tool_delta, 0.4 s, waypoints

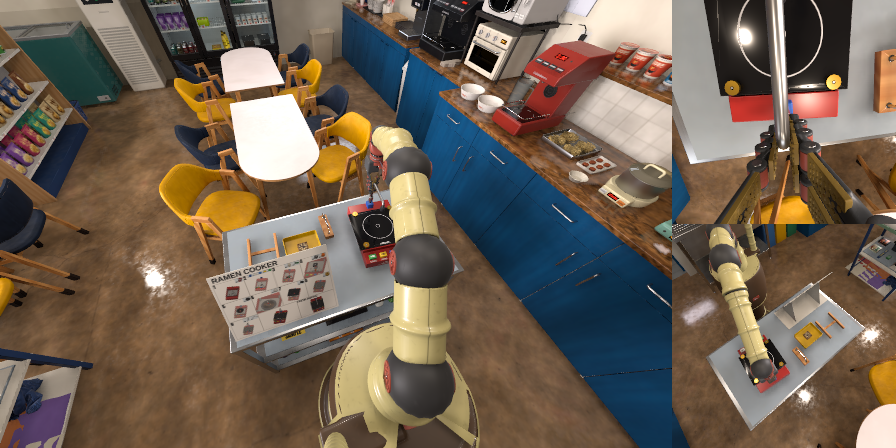R 174 815 823, 0 100 0, -98 0 -22, 11. Base. Head -19 53. Camera 1015, 0 80 60, 100 0 0

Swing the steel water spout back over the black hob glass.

R500501506500500500489 B500500500
